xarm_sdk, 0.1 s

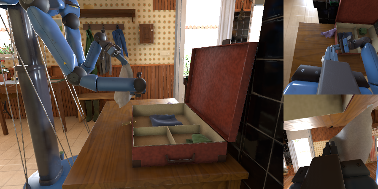R 522 0 146, -7 91 -40, -100 -9 -2, 6. L 459 30 342, 70 -12 -70, -17 -99 0, 2. Base. Camera 505 -1019 388, 5 97 -24, 100 -6 -2
right.set_servo_cartesian([521.8, -0.3, 145.8, -176.5, 66.3, -81.7])
right.set_gripper_position(55)
left.set_servo_cartesian([458.7, 29.9, 342.1, 179.9, -45.5, -9.7])
left.set_gripper_position(18)
base.move(0.0, 0.0, 0.0)

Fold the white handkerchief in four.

right.set_servo_cartesian([528.0, -2.1, 148.7, -173.4, 60.0, -81.0])
right.set_gripper_position(3)
left.set_servo_cartesian([467.1, 55.6, 337.8, 179.9, -46.0, -8.6])
left.set_gripper_position(0)
base.move(0.0, -0.1, 0.0)
